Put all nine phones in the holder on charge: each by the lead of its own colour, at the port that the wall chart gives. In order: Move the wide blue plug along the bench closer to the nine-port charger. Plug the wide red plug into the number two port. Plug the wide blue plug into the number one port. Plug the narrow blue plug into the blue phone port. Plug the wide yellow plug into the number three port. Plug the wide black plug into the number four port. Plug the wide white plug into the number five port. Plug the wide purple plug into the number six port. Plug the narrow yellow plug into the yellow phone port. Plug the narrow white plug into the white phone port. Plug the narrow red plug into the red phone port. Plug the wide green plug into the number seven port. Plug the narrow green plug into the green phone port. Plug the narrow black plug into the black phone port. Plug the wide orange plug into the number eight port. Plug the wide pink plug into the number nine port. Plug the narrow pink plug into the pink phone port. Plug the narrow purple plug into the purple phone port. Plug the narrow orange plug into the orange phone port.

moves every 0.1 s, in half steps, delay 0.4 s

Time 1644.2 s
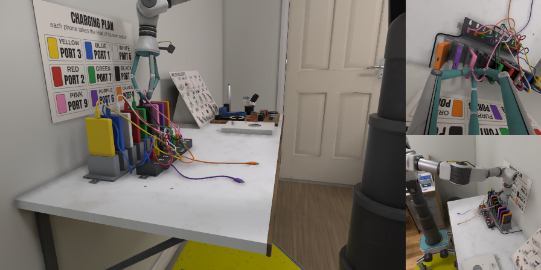C514 R450522478495599484457483411000t500491696i504503698m498504698e543422489

hold
R506514499500498497500
R507516500498494496500
R507518500495492496500
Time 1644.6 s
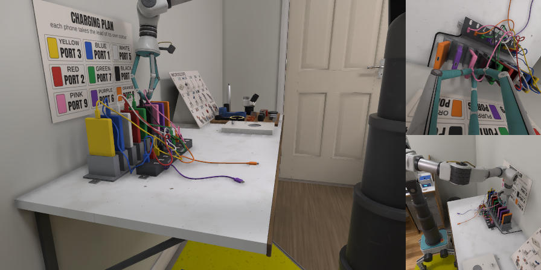C514 R450522478494598483458482411000t500491696i504503698m498504698e543422489

R508520503494492498500
R508518503494498501500e490508490
R510518503495504504500
R512516501502512507500
R511516498508514506500
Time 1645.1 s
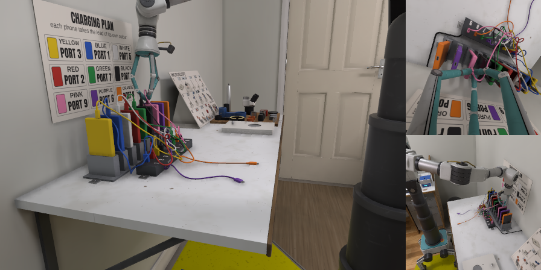C514 R450522477496598481461481410000t500491696i504504698m498504698e542423488

R508516496514512501500t500532485
R504514495514510495500
R502516497506502492500
R503516500498496493500
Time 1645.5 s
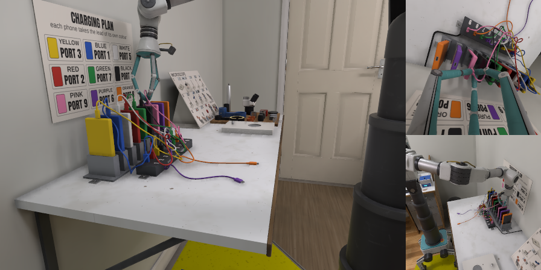C514 R450523478493598480459479411000t500492695i504504698m498505698e545422491

R505516504492492497500
R506514505493494500500
hold
R506512502497498500500
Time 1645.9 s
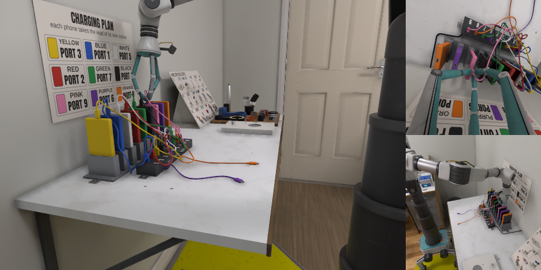C514 R450523477494599486455485412000t500492695i504504698m498505698e543421489

hold
hold
hold
R506512502500498497500
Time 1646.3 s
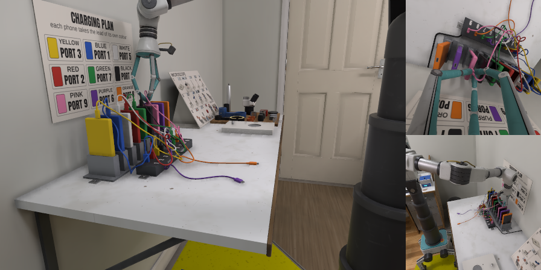C514 R450523477495598483458482411000t500492695i504504698m498505698e543422489

R506514505
R506518505497496498500
R506518505496496499500
R506518505m544471468
R508518503498502503500
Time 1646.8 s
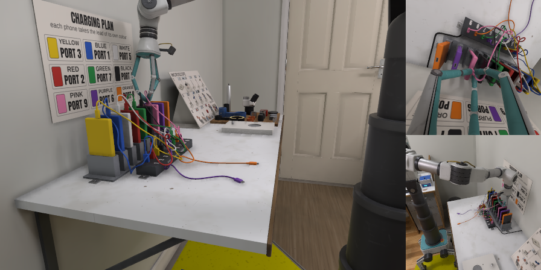C514 R450523477495598483459482411000t500492695i504504698m498505698e542422489

R509518502502508504500
R510518500505510504500
R508516499507508500500
R506516499508506496500
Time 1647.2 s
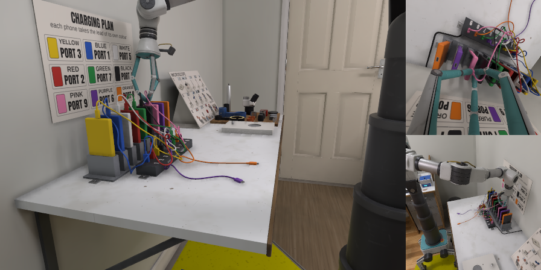C514 R450524478495598481460480410000t500492695i504504698m498505698e542423488

R504516501504502495500
R504516501499498494500
R508518503495496496500
R508518503496496499500
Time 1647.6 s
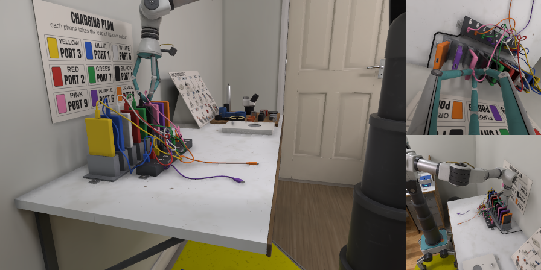C514 R450524478492598484457482412000t500492695i504504698m498505698e544422490

hold
R508516503498498499500
hold
hold
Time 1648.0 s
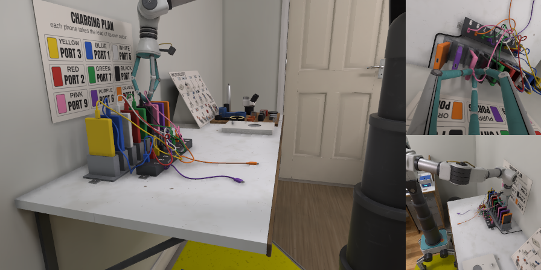C514 R450524478494598483457483411000t500492695i504504698m498505698e543423489

hold
R508518503
hold
R508520503
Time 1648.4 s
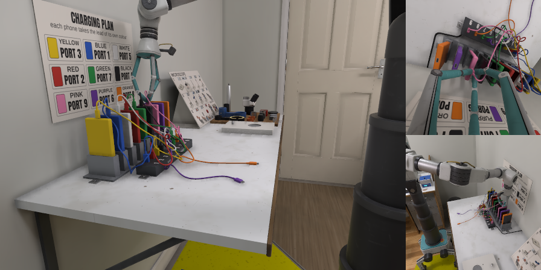C514 R450524478495598482458482411000t500492695i504504698m498505698e543423489

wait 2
R506516502
R506512502
R506508502
R504504501
R504502501e487494490
R504498501e489494492
hold
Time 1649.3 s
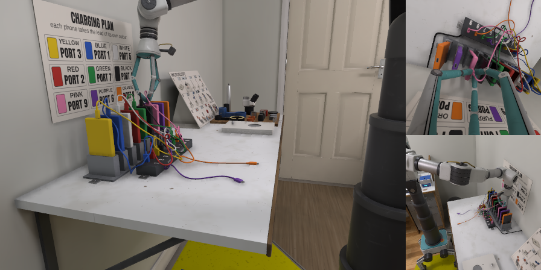C514 R450523478495598482458482411000t500492695i504504698m498505698e543423489

hold
hold
hold
R503502500
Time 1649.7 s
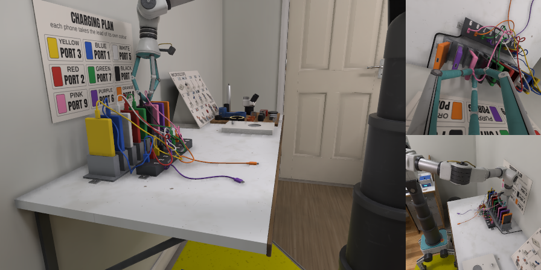C514 R450523478495598482458482411000t500492695i504504699m498505698e543422489

hold
hold
R504504501
hold
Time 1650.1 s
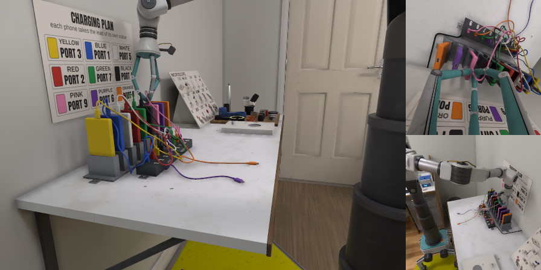C514 R450523478495598482458482411000t500492695i504504698m498505698e543422489

hold
Rt500488500i511505501m487504501
hold
Rt500488499
Rt500494501i506503501m491504501
Rt500499503m497501501
Rt500501504
Rt500501503m501499500
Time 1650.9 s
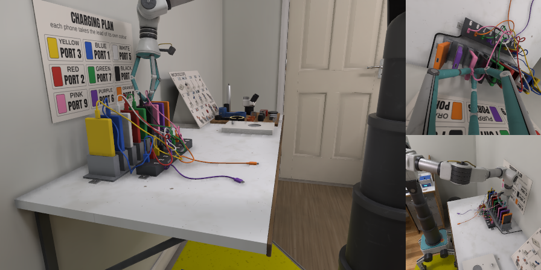C514 R450524478495598482458482411018t500481695i512507699m488507699e543422489

Rt500500501
hold
Rt500499500
hold
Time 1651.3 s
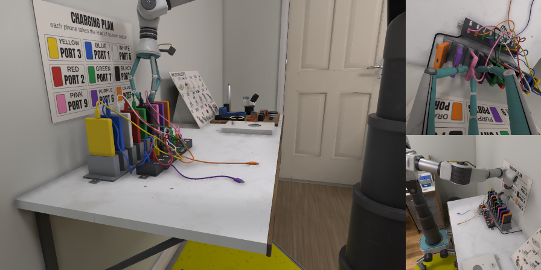C514 R450524478495598482458482411025t500478699i515509699m484509700e543422489

hold
R503486502
R504472501
R503458502
R506450502
R514436505
R523424502500504500500e514460518
R546420482501510496500
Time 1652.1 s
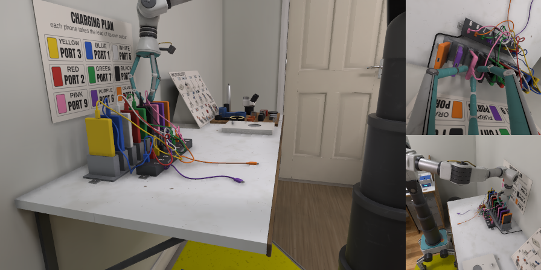C514 R450520478495598482458482411025t500478699i515509699m484509700e544420490

R568426456502518494500
R584444431502528491500
R590462420501534488500
R583484419501540486500e527482518
